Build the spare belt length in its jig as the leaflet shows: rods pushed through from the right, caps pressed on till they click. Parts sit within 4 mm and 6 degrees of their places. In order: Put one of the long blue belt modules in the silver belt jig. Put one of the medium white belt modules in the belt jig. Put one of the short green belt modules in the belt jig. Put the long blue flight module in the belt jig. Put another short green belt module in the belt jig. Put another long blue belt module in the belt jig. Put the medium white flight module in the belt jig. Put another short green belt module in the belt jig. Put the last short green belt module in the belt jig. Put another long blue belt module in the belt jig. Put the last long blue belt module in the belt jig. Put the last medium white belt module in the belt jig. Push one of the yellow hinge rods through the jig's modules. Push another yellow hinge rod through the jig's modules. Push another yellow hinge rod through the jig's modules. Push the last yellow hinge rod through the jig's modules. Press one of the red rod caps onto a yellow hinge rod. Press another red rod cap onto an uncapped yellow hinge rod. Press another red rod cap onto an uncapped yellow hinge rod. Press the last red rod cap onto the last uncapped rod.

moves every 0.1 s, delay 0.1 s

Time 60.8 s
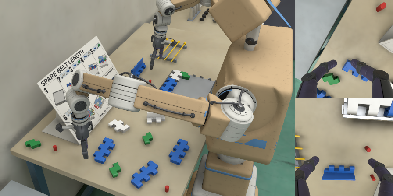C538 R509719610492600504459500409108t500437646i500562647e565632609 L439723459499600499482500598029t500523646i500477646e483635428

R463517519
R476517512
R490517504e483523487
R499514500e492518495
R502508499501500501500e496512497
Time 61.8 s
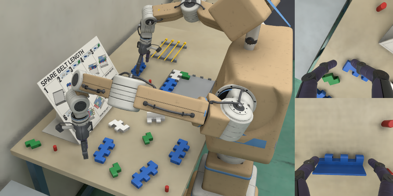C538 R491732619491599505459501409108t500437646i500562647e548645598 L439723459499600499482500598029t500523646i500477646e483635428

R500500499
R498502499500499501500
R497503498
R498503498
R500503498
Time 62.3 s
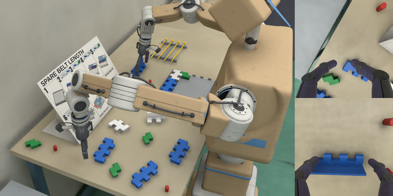C538 R490734619490599505459500409108t500437646i500562647e547646597 L439723459499600499482500598029t500523646i500477646e483635428

R502504499
R502504499
R502504498
R502504498
R502504499
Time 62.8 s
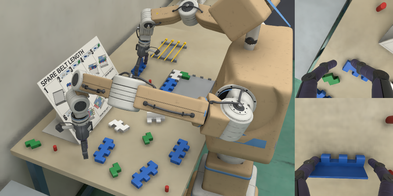C538 R489736619490599505459501409108t500437646i500562647e546649595 L439723459499600499482500598029t500523646i500477646e483635428

hold
hold
hold
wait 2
R504498498
R505498498
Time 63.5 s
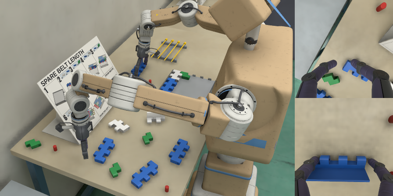C538 R489738620490599505459501409108t500437646i500562647e546650595 L439723459499600499482500598029t500523646i500477646e483635428

hold
hold
hold
Rt500512500i500490500
Rt500508501i500491502
Rt500502500i500498500
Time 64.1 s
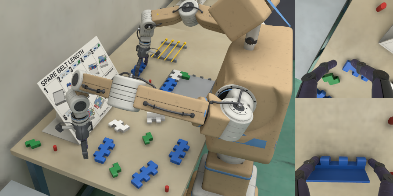C538 R490738620490599505459500409103t500440647i500560647e546649596 L439723459499600499482500598029t500523646i500477646e483635428

Rt500501500i500492500
Rt500515500i500473499
R503499498t500528499i500456495
Rt500532498i500454493
Rt500535496i500452490
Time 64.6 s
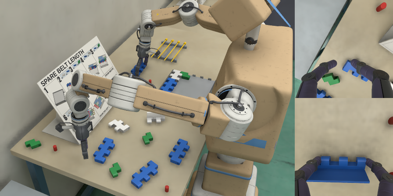C538 R490738620490599505459501409093t500444647i500553647e546649596 L439723459499600499482500598029t500523646i500477646e483635428

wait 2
Rt500533497i500452491
R503494498t500530497i500455492
R504487497t500529498i500458494
R506478496t500527498i500460494
R509470494t500526499i500461495
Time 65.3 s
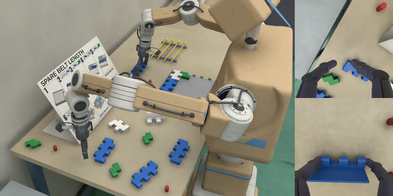C538 R490736619490599505459501409092t500445646i500553647e547648597 L439723459499600499482500598029t500523646i500477646e483635428

R515469490500499500500i500462495
R522474484t500525499i500463496
R528480481500498500500
R530484479
R531486479e523489513
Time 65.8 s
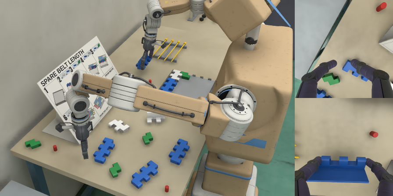C538 R498723614489599506461501408092t500445646i500554647e558638606 L439723459499600499482500598029t500523646i500477646e483635428

R531487479499498499500t500526499i500462495e520489510
R530487479e519487508
R529485479499498499500e518487506
R527487481
R521489485500499499500
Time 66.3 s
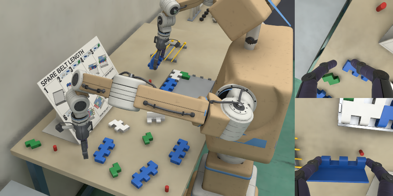C538 R513717604489599505464501407092t500445646i500554647e572632613 L439723459499600499482500598029t500523646i500477646e483635428

R514492490e505493500
hold
hold
hold
R501498498
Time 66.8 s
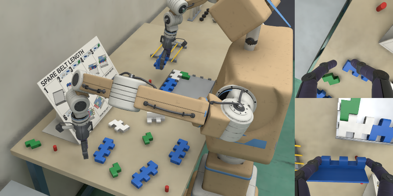C538 R519714600489599505464501407092t500445646i500554647e575629614 L439723459499600499482500598029t500523646i500477646e484635428

L500501498
L497506497500498500500
L495513496500496500500
L492519495500495500500e499525513
L491521494501495500500e500527513
